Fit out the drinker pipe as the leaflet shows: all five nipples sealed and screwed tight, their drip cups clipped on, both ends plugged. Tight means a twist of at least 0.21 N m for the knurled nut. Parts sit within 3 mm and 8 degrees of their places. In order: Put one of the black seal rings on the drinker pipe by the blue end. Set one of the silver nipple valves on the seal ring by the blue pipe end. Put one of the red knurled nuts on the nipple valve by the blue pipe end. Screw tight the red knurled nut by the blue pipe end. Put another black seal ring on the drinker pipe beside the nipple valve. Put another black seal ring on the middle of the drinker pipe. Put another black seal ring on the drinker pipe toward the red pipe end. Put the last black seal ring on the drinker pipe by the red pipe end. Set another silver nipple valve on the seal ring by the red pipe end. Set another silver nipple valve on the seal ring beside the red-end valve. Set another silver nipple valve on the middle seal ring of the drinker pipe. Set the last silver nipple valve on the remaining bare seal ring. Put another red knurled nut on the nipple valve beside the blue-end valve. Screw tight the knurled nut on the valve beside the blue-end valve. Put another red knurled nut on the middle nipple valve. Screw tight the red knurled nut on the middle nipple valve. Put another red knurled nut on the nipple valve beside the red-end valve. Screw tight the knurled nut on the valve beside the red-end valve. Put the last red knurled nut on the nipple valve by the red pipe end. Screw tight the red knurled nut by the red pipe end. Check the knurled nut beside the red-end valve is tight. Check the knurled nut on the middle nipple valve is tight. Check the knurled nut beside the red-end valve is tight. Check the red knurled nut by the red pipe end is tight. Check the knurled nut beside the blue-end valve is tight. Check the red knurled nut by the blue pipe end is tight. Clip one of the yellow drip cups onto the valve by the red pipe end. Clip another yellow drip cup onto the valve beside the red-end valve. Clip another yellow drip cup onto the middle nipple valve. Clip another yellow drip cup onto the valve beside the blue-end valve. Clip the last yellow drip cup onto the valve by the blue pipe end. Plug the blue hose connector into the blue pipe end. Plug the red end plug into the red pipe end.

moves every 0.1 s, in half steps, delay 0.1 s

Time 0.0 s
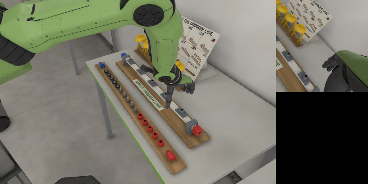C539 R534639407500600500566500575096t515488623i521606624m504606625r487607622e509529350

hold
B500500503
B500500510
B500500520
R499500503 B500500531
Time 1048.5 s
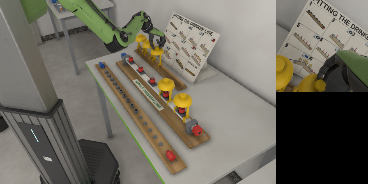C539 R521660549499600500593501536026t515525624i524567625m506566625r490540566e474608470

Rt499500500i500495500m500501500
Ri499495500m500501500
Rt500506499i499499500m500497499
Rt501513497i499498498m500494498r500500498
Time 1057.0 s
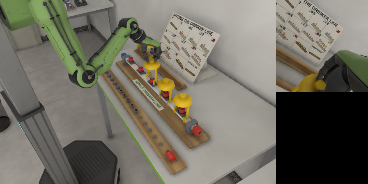C539 R511642484501600498592500539020t515528624i524562625m506564625r490543556e445619422

R502508499
R500502500500500500500
hold
hold
hold
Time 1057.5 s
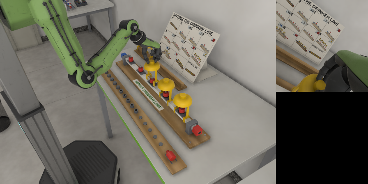C539 R512644484501600498592500539020t515528624i524562625m506564625r490543556e444619421

hold
R500500500
R499500498
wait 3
R500502500501502502500
R502504499501504502500
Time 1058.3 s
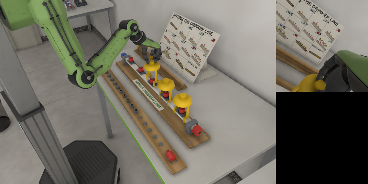C539 R512644483501600498592500539020t515528624i524562625m506564625r490543556e444619421

R502506499
R500506500
R500508500
R500508500502500499500
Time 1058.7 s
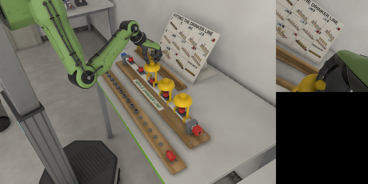C539 R512645483500600498593501538020t515528624i524562625m506564625r490543556e444619421

hold
Rt501514496m499491496
hold
hold
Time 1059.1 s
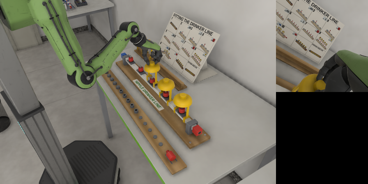C539 R512646483501600499593500538020t515528624i524562625m506564625r490543556e443619421

R498500501
R497500499
R497502499
R500504500
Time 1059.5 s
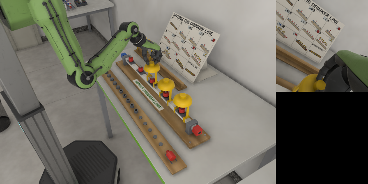C539 R512646483501600499593500538020t515528624i524562625m506564625r490543556e443619421

R500506500
R500506500
hold
hold
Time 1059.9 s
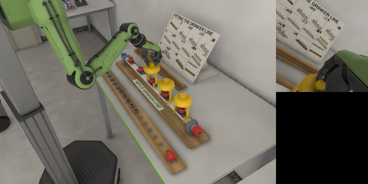C539 R512647483500600499593500538020t515528624i524562625m506564625r490543556e443619420

hold
R500504500
R500510500
R499514498
R499514498
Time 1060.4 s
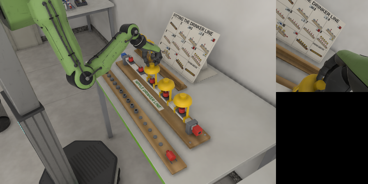C539 R512648483500600499593500538020t515528624i524562625m506564625r490543556e443619420

R502512499
R503510501
R501510502500500500500
R500510500
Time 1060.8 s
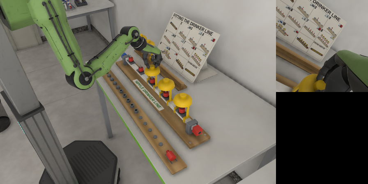C539 R512651483500600499592500538020t515528624i524562625m506564625r490543556e442619420

R500510500
R500508500500502500500
R500508500
R499510498
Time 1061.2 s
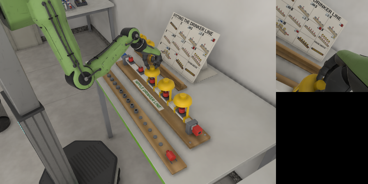C539 R512652483500600500593500538019t515528624i524562625m506563625r490543556e442619420

R499510498500500500500
R499512498
hold
hold
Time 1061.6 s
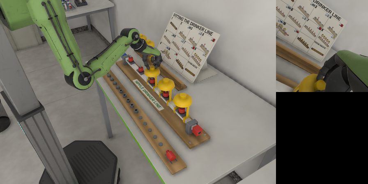C539 R512653483500600500593500538019t515528624i524562625m505563625r490543556e441619420

R501508497
R501506497
R499504498
R499500498
R499498498
R499496498
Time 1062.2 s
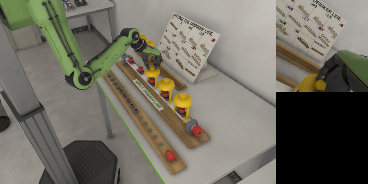C539 R512652483500600500593500538020t515528624i524562625m505563625r490543556e442619420

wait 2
Rt500511498i500496499m500494498
R499496498t500504499i500499499m500498499
Rt500499500i500501500m500501500
Rt500498500i499502500m500502500
Rt500497500i499503500m500503500
